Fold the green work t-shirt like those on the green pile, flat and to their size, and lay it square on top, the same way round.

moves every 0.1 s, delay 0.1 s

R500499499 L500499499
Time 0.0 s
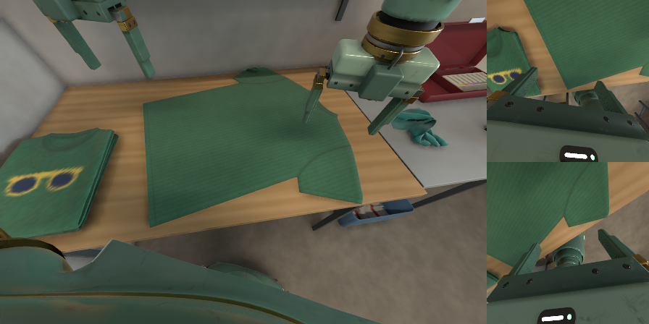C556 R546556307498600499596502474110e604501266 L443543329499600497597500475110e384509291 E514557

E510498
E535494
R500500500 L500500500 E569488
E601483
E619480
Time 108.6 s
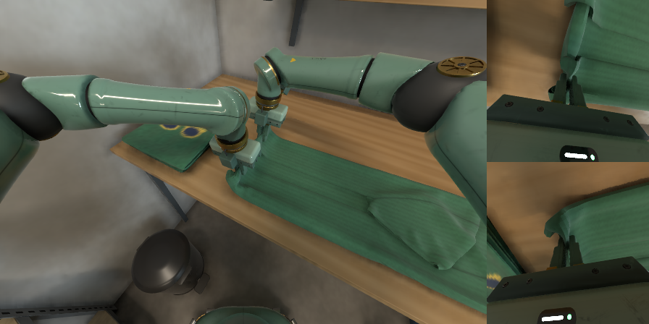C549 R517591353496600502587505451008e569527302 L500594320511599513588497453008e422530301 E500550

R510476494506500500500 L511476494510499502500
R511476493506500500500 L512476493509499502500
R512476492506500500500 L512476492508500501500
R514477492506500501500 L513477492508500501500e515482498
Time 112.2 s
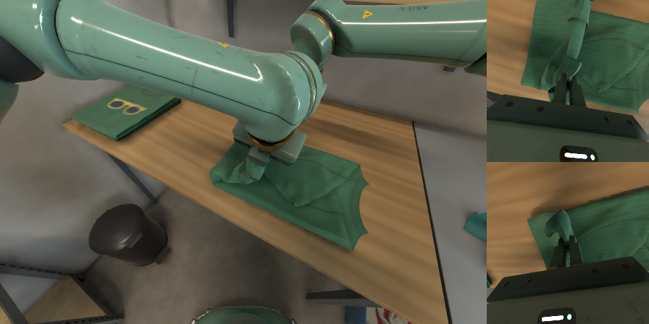C549 R529570346494597523587516454008e590513293 L513572313506591540589514456007e437509298 E500550

B483468500
B486474500
B490481500
B493487500
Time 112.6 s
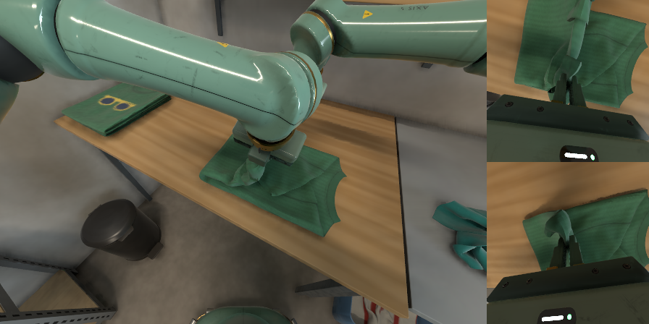C549 R529570346494597523587516454008e590513294 L513572313505591540589514456007e437509298 E500550

B497493500
hold
hold
hold
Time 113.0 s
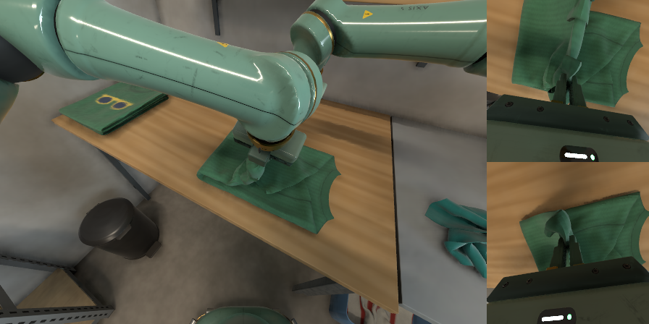C550 R530570346494597523587516453008e591513293 L513573313506591540589514456007e438509298 E500550

hold
hold
hold
R499499499
R497499500 L498499499 B500500498
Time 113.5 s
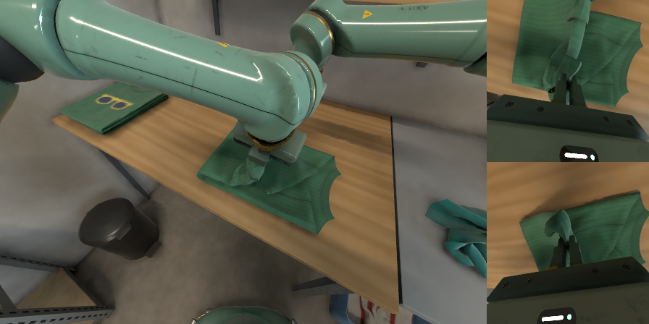C549 R529570346495597523587516453008e590513293 L513573313506591540589514456007e438509298 E500550

R493499500500499500500 L494499499500499500500 B500499495
R490500500500498500500 L491499500500498500500 B501499492
R486499501500497500500 L489500499500497500500 B501499489
R483499502500497500500 L486500499500497500500 B501499485
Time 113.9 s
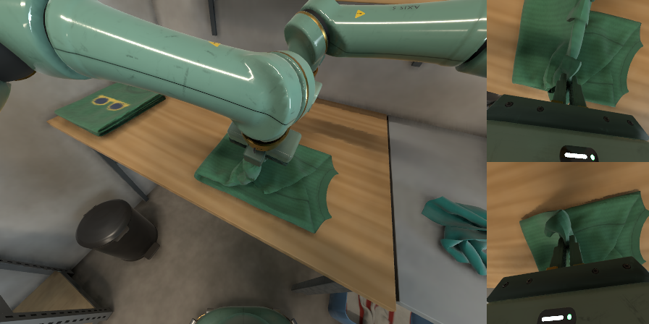C549 R525570346494597523588516456008e587513295 L510573313505591540590513458007e435508297 E500550

R480499500501497500500 L484499499500497500500 B501498483
R478499500501496500500 L483499499500496501500 B501498481
R476500501500495500500 L481500498500495501500 B501498479
R473499501500495501500 L479499498500495500500 B502498478
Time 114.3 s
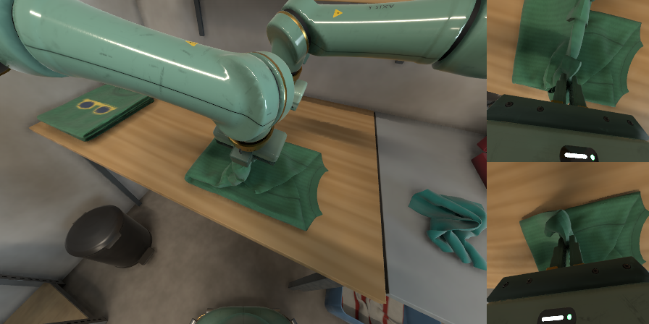C549 R517570347493597522591515461008e580513297 L502573313502591540592514463007e429507296 E500550

R472499500501496501500 L478499498500496500500 B502497477
R472499499501496500500 L478499498500495500500 B502497476
R473499498500495500500 L478499496500495501500 B502498476
R473499498500495500500 L478499496500495501500 B502498477
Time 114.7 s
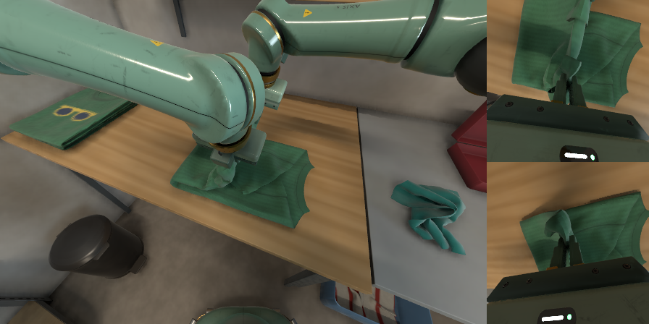C549 R505570347491597522593516467008e570514299 L493572312500591540594514470007e422505294 E500550

R474500498500495500500 L479500496500496500500 B501498478
R476500498501496501500 L482500496500496500500 B501498480
R479499497501496501500 L484499496500496500500 B501498481
R481499498500497500500 L485499497500497501500 B501498484
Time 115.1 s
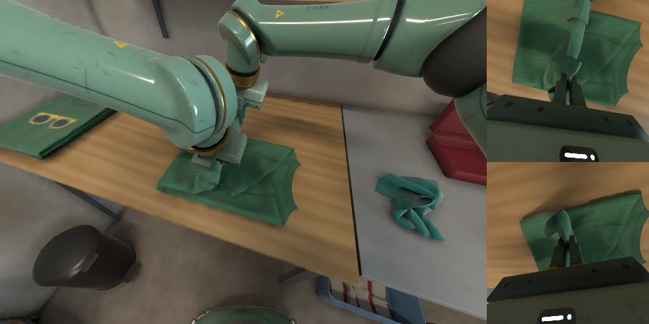C549 R495570346490597522595516472008e562514300 L486572311498591540596513475007e416504292 E500550

R484499498500497500500 L487500497500497501500e490501497 B501498486
R487499498 L490500497 B501499489
R492499498 L493499498500498500500 B501500492
R495498499500499500500 B500500495
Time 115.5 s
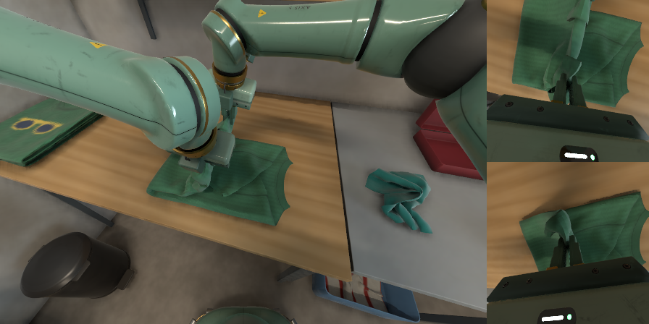C549 R490570345489597521595516475008e557514300 L481572310496591540597514478007e412504290 E500550

R497499499
R500499499 L500500499
hold
hold
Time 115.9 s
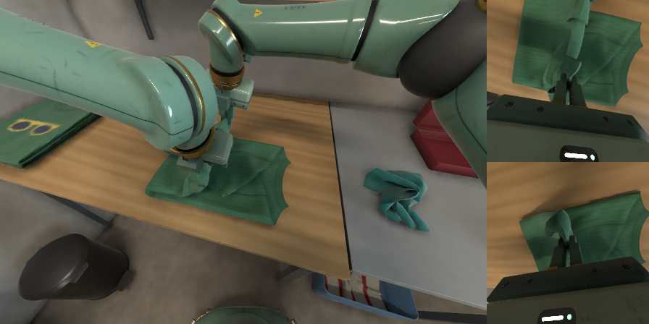C549 R489570345489597521596516476008e557514300 L481572310496591540597514479007e412504290 E500550

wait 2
R502501499500500501500 L502501499500500501500
R505502498 L505502498
R510504496499500503500 L510504497500499502500
R513506495499499504500 L513506496499499503500
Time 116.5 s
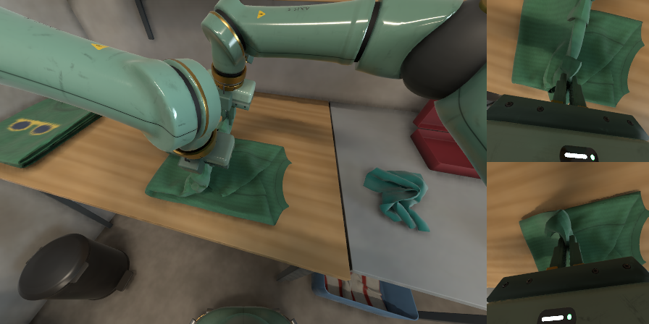C549 R491570345488597521596517476008e560515300 L482573309495591540597515479007e415504291 E500550

R516508495498499505500 L516508495499499505500
R517510494498499505500 L517510494499499505500
R518511494498499505500 L517511494499499505500
R518512494498500505500 L517512495499499505500
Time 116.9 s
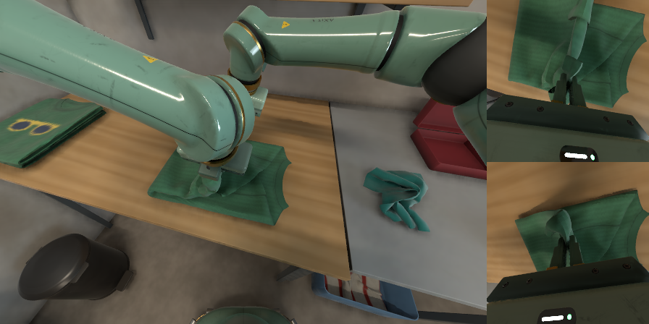C549 R497574343481596519594523477008e571519300 L489577308488592539596521480007e428502294 E500550

R517513495498500505500 L517513495499499505500
R517513495498499506500 L517513495499499505500
R516514494499499506500 L517513494499499505500
R516514494499499506500 L516514495500498505500
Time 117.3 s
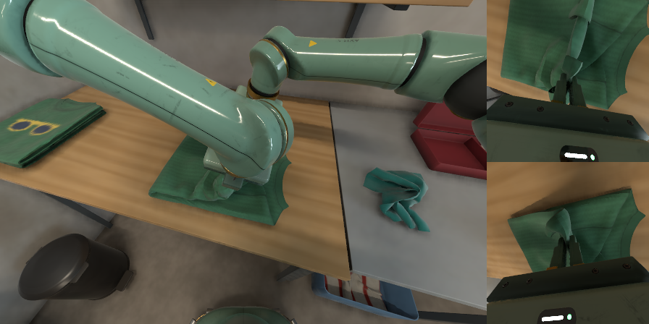C549 R505580341473595516592530477008e582524299 L496583306480591537594528481007e442503295 E500550

R516515495499499506500 L516515495500498506500
R516516496498499507500 L516515495499499506500
R516516496498499507500 L515516495499499506500e529512501
R515517497499499506500 L514517495499499506500
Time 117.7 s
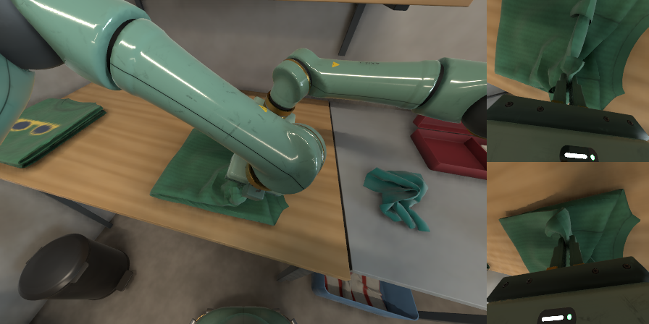C549 R511587339464592514590538477008e592532296 L502589304472589535592536483007e455507295 E500550

R513516497499500506500 L513516495500499505500
R511513497499500505500 L512513496500499504500
R508510497499499504500 L509510497500500503500
R506507498 L505507498500500502500
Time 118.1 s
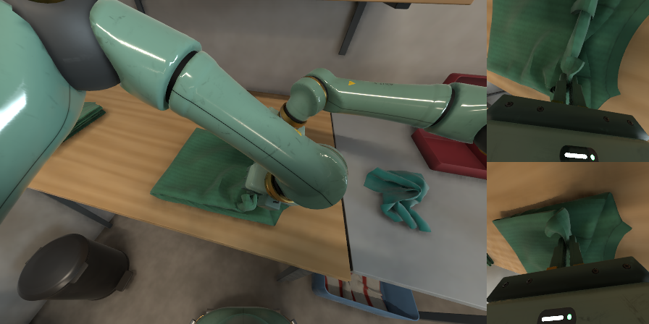C549 R517593338457590512587544477008e599537293 L507595302465587534589542485007e465511294 E500550

R503503499500500501500 L502503499
hold
hold
hold
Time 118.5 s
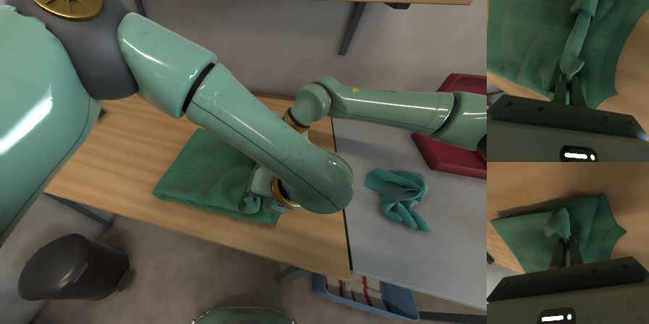C549 R518594338456589512586546477008e600538293 L508597302464587534589543485007e466511294 E500550

hold
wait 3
R500500499500500500518 L500500499500500500518
hold
hold
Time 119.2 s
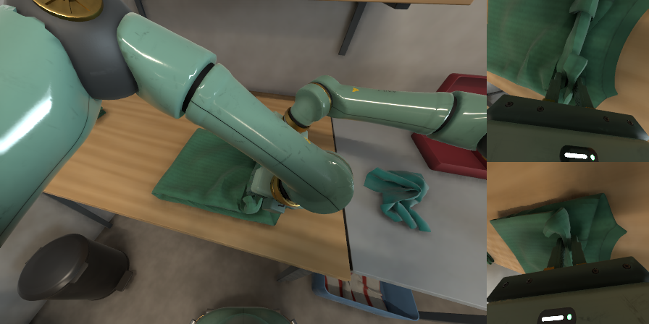C549 R518594338456589512586545477026e600538293 L508597302464587534589543484025e466511294 E500550

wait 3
R500499500
hold
L501499500
R502499499500500498500 L503499499499500499500
R506499498499500496500 L505499498499500497500
R509499497499500494500 L508499498499501494500
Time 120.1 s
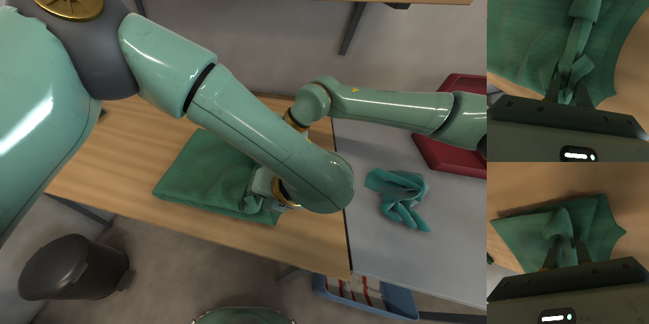C549 R518594338458590511587544477026e600537293 L509597302465587533589542484025e466512294 E500550

R511499496498500492500 L511498497498501492500
R512497496497500490500 L512497496497501490500
R511495497497500489500 L511495497497502489500
R509493498497500489500 L508494497497502489500
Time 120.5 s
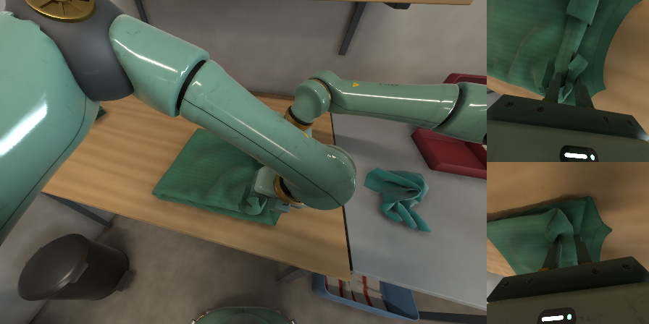C549 R523593336468595508591533476026e598532294 L514596301476592531593531482025e461513296 E500550

R506490498498500489500 L506491497497502490500
R506486498498501490500 L505487497497501490500
R505483499498500490500 L504484498497501490500e478502505
R504484499497500490500 L503484498497501491500
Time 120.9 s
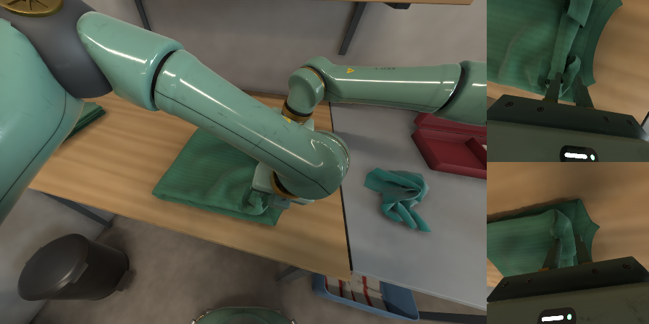C549 R526589336483598505595518474026e593525295 L517591300491596527596515479025e453513298 E500550

R501486500497500490500 L500486498497502491500
R496489501497500491500 L496488499497502491500
R490490503498500491500 L491490501497501491500
R484491505498500491500 L484492502497501492500
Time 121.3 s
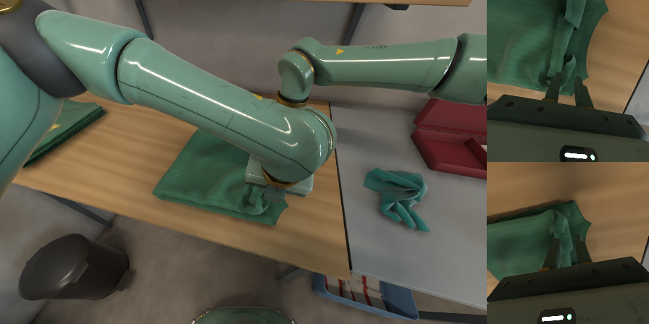C549 R525584337496600501597504474026e584519298 L516586299504597523597502476025e442515300 E500550

R481492506498500491500 L479493503497501492500
R479494505499500493500 L478495503497501493500
R480496504499500494500 L479496504498501494500
R485497504499500495500 L484498503499500496500
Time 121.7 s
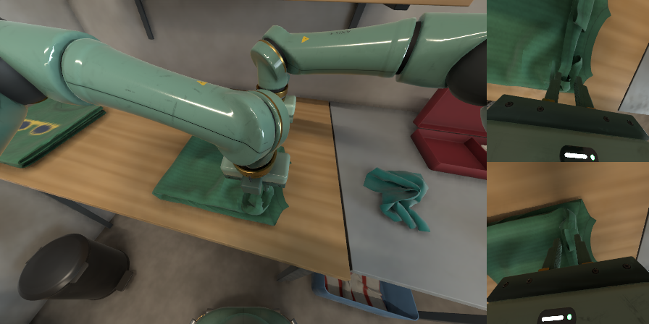C549 R517581339508600499596492474026e569516300 L508584301515597519596490475025e426518300 E500550

R490498503 L489499502499500498500
R495499501500500499500 L495499500
hold
hold
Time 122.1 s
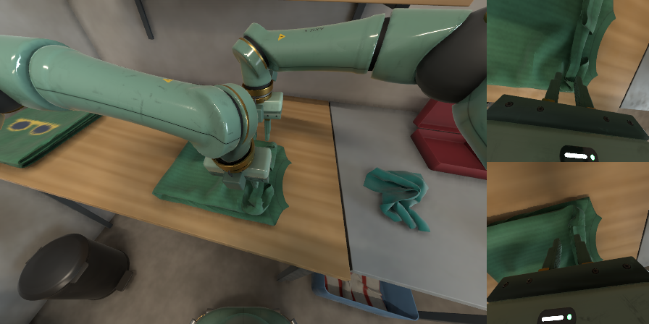C549 R513580340512599498596488474026e563516300 L504583302518597518596487474025e422519299 E500550

hold
R497502501500500499494 L496503499500500499494
R494505503501500498500 L492506499500500498500
R491510506501500497494 L488510498499500497494
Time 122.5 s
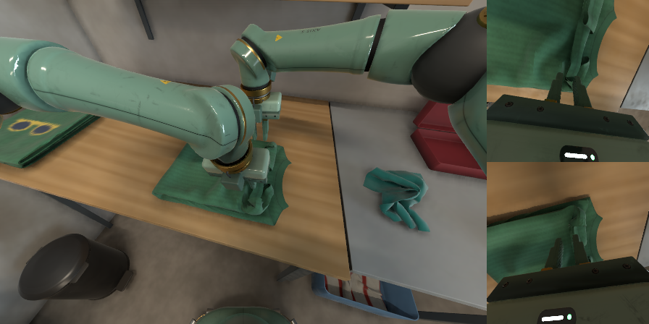C549 R512582341513599498596487474020e561517301 L502584302519596518596486475019e419521299 E500550

R490513507501500497500 L487513497498501497500
R491515507501500496495 L488515497498501497495
R493515506501500496500 L491515497498501497500
R497515504501500497497 L495515497499500497497
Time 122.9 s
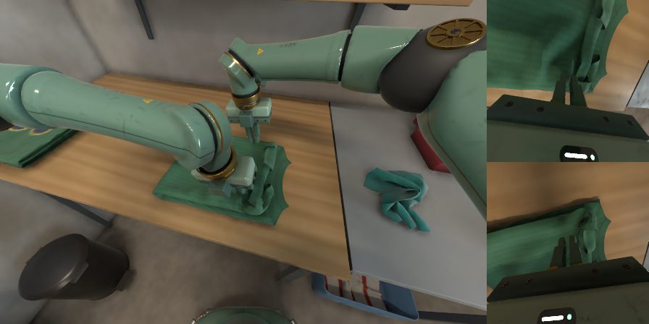C549 R508588344518598499595482474008e553521301 L498590301524596515595481474009e412527297 E500550

R500515502501500498500 L498514498499500498500
R502515502500500498500 L500514498499500498497
R502514502500500498500 L501514498498501498500
R502511501500500498500 L502511498
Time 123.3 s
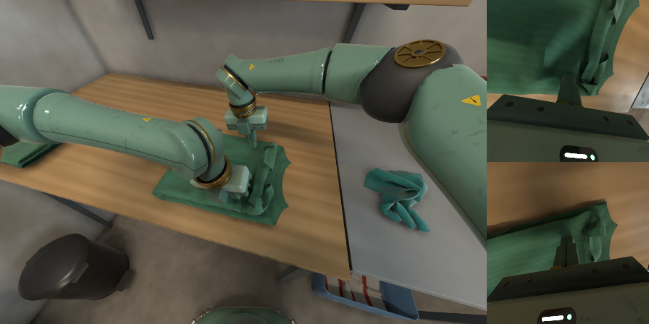C549 R509594345521598499594479474000e550525302 L497596300527595513594477474000e410533297 E500550

R503508500 L503507499
R504504499 L504503498
R506501499 L506501497
R509500498 L509500496
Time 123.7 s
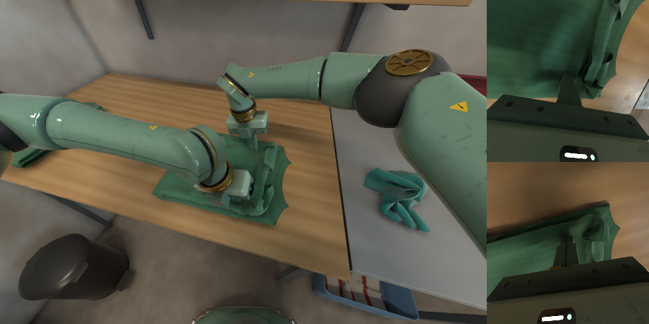C549 R510597345522597499594478474000e551526302 L499599299527595512594477474000e412535298 E500550

R512499497 L513500495
R514499497 L515500495
R516499497 L515500495
R516500497 L515500494e515504504
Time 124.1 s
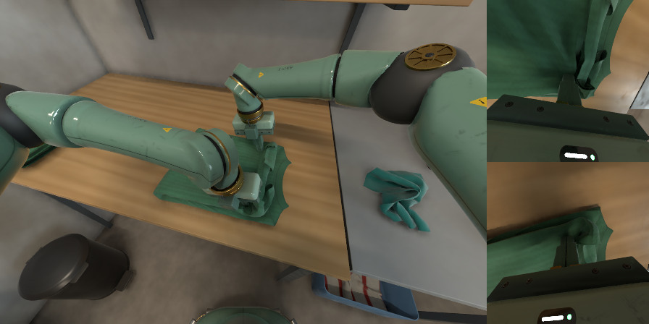C549 R516597344522598499594478474000e557525302 L505599298527595512594477474000e418535300 E500550

R516501496 L516500494e516504504
R516501496 L516500494
R516501496 L516501495
R516500496 L517500495
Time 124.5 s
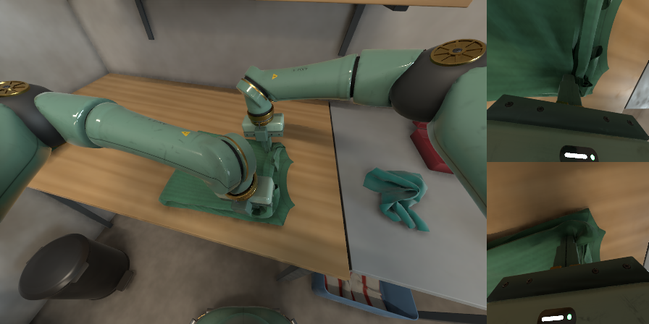C549 R522598343522598499594478474000e564524302 L511599296527595512594477474000e425536302 E500550

R517500496 L517500494
R518500496 L517501494500500499500
R518500496 L517501494
R517500495 L517501494
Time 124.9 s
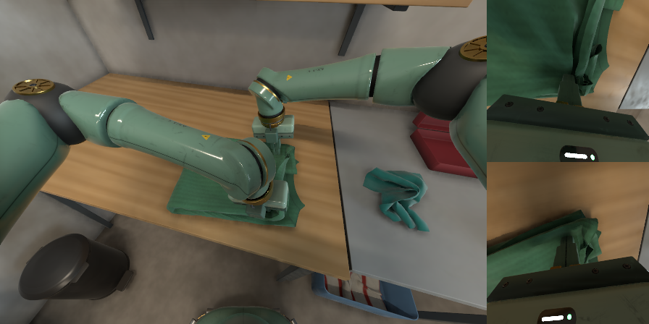C549 R530598342522598499594478474000e571523301 L518600293528595512594476474000e432536303 E500550

R517500495 L517501494
R517501495 L516501494
R516500496 L516501494
R515500496 L516501495
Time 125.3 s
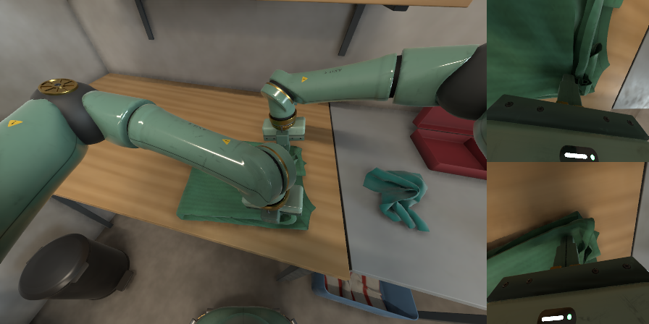C549 R536598340522598499594479474000e578522300 L525600291528595512594476474000e440536303 E500550

R516499496 L516500495
R517496496 L516497495
R516492496 L516494496
R512489497 L512491497500500500500
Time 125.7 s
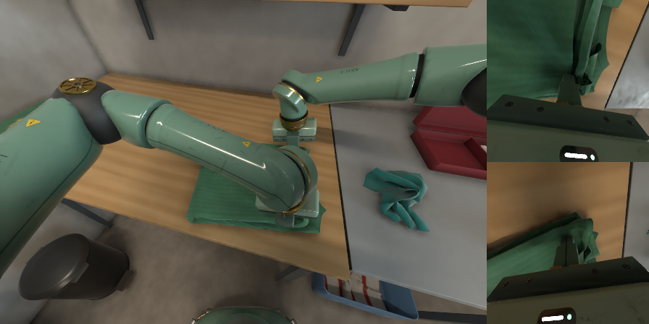C549 R543597338522598499594479474000e584520298 L531599290528595512594476474000e447535303 E500550

R506488497 L507489498
R500487498500500500500 L501487500500500501500
R495487498501500501500 L497486501
R491485499 L492484503501500501500
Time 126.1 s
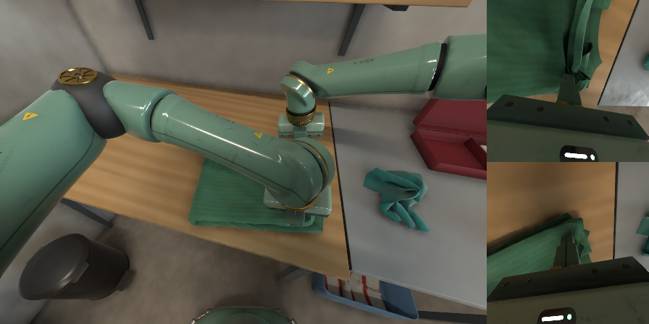C549 R544592338521598500594479474000e585517297 L533594290526596512594477474000e448531302 E500550

R488484499501500501500 L488483504
R483482499 L485482506500500501500
R481482500501500501500 L483483507500500501500
R483485500 L485486506
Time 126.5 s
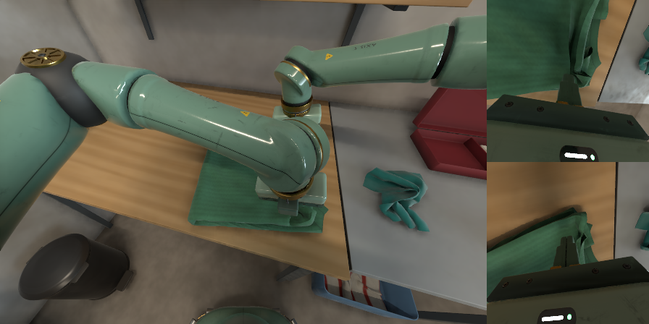C549 R538585338520598501595481474000e582513297 L527587292525596513594479474000e442525302 E500550

R487490500 L488490504500500501500
R493495499 L494494502
R498498499 L498498500
hold
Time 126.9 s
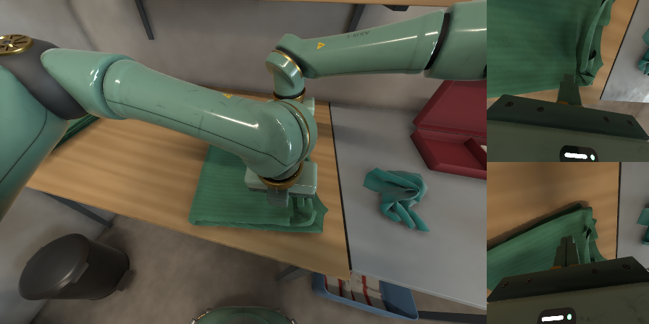C549 R534582338520598501595481474000e579512297 L524584293525596513594479474000e439523302 E500550

hold
R500499500500501501540 L497500501501501500540
R500499499501502501540 L494500503501503500540
R501499498501504501540 L490500505501505501540
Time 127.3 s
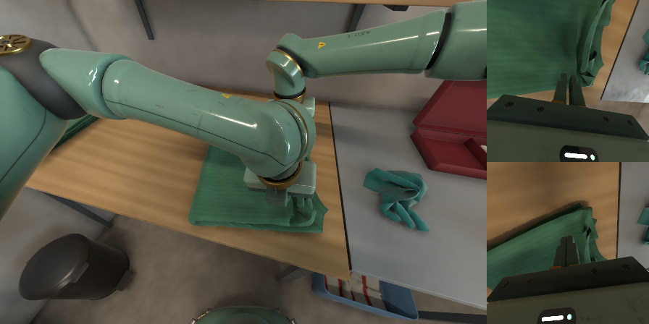C549 R534582338519598501594482472000e580512297 L522585294525596513594480472037e437524302 E500550

R501499498501505501540 L488499507501507501540
R501500498501506501540 L485499508501509501540e480512501
R501500497502507501540 L482500510501511500524e475514500
R501500496502509501540 L479500512502513501500e474512498
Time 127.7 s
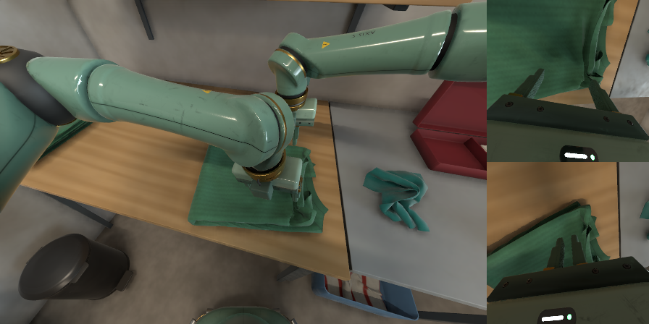C549 R535582337518598501592484464040e581512296 L516584297526596511590481460100e429527302 E500550

R501499495502510502540 L477500512502514501500e473510496
R501499493502511502540 L477500512502516501500
R500500493502512502528 L477501512502517501500
R499500493503512502500 L477501512503517501500
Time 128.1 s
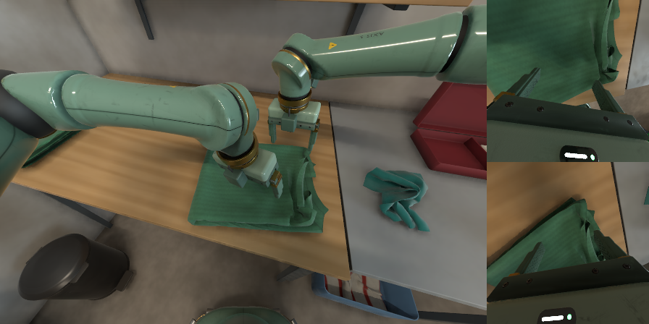C549 R535582334515599502585488449108e584513296 L507585302527596508578483440100e418532300 E500550

R499501492503512502500 L478501511503516501500
R499501492502511502500 L480501509502516501500
R498500492502512502500 L482502508502517501500
R497500491502513502500 L483502506502517501500
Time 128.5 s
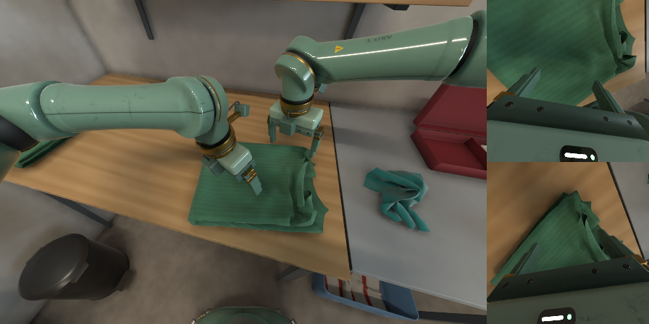C549 R534583331513599503576492435108e587514295 L498585307527596505562486422100e409537297 E500550

R497501489502514502500 L484502505503516502500
R496501488501515501500 L485502504503516502500
R495501486501516501500e503507501 L486503503503515501500
R493502485501516501500 L486505503503515501500
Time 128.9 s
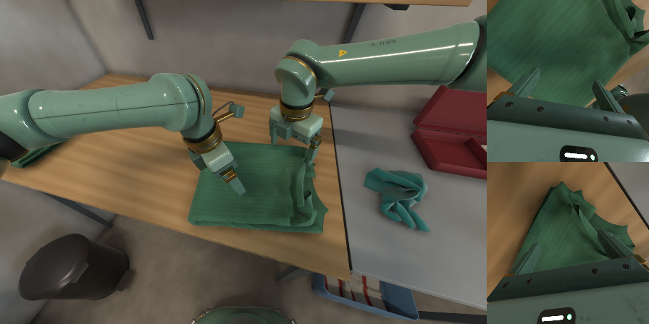C549 R532583327512599503560495420108e588515295 L491587309527596502542491410100e404540295 E500550

R493503483502517502500 L486507502503515502500
R493503483502517502500 L487507502503516502500
R493503484501516502500 L488508502503516501500
R492504485501516501500 L489509502503515501500
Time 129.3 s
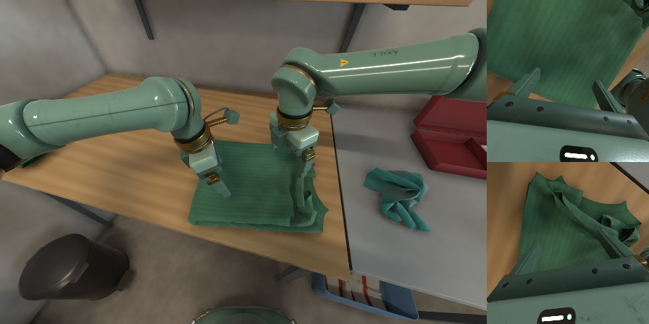C549 R529585320510599503539499408108e590518295 L485590310525597500520495402100e400543292 E500550

R492505486501516501500 L491509502502515502500
R493504487501515501500 L493508501503516502500
R495504490501514501500 L495509500503515501500
R495505491501512501500 L497509500502511501500
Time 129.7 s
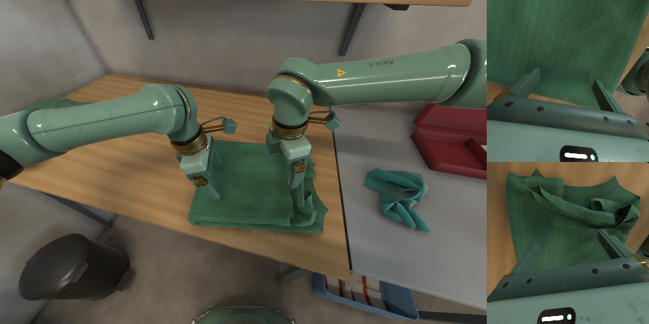C549 R526587315509600502518501402108e589521296 L482594311523597499498499400100e399547291 E500550

R495506492500511501500 L498508501501507501500
R495506493500510500500 L500508500
R496507494500509500500 L500509499
R496507495501508500500 L500508499
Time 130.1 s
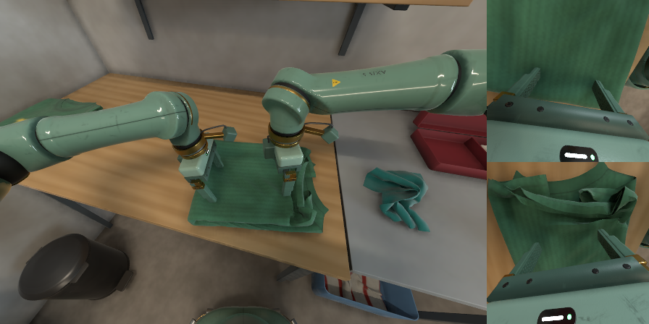C549 R523590313509600501503501400108e588523297 L481598311522598498492500400100e399549291 E500550

R497506496501508500500 L500507500
R497505497500507500500 L500506500
R498504498500505500500 L500505499
R499503498500503500500 L500503499
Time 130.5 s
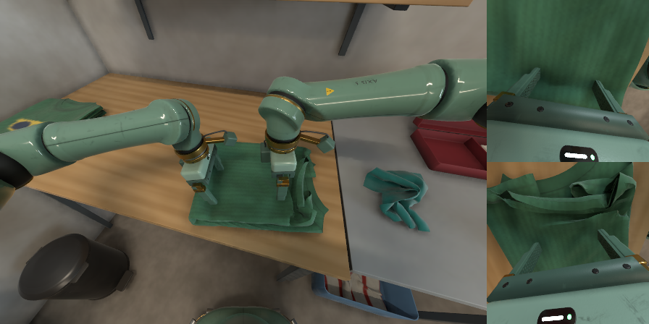C549 R522592312509600501493502400108e587525298 L481600311522597498492500400100e399551291 E500550

R499502498500503500500 L500502499
hold
L500501500
hold
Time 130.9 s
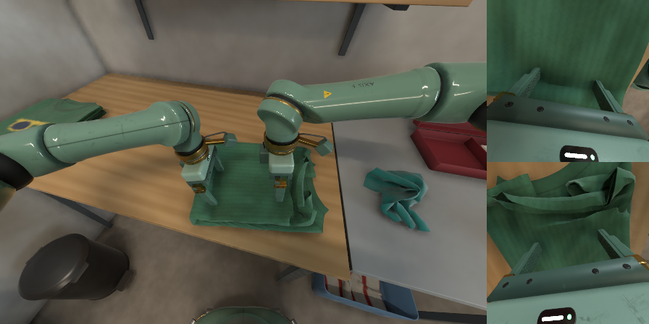C549 R522593312509600501490502401108e587526298 L481601311522597498492500400100e399551291 E500550

hold
R500501500
R501503499
R501505499 L500502500
R501506498 L500503499
R501507499
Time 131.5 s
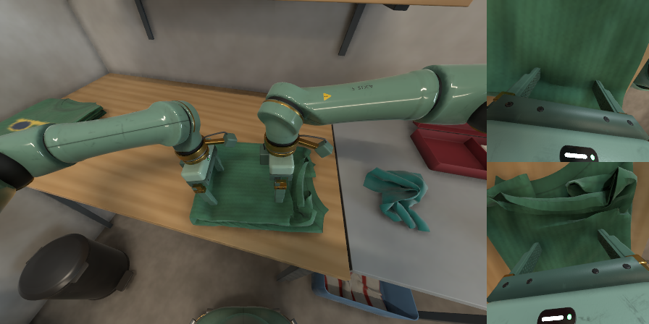C549 R522594311509600501490502401108e587527298 L481601311522597498492500400100e399552291 E500550

R501507499 L500503500
R501505499
R501504499
hold
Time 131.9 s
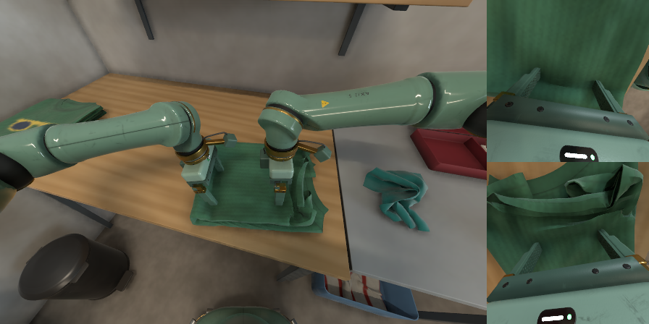C549 R523597311509600501490502401108e588529298 L481601311522597498492500400100e399552291 E500550

hold
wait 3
R501500500
hold
hold
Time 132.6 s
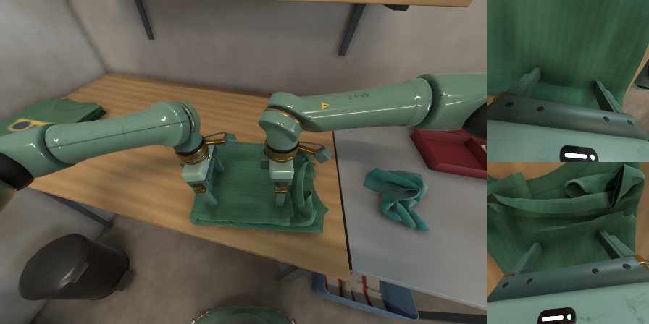C549 R523597311509600501490502401108e588529298 L481601311522597498492500400100e399552291 E500550

R500500500
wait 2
R501500499 L500503500
R502500499 L500504500
R504500498
R506500497
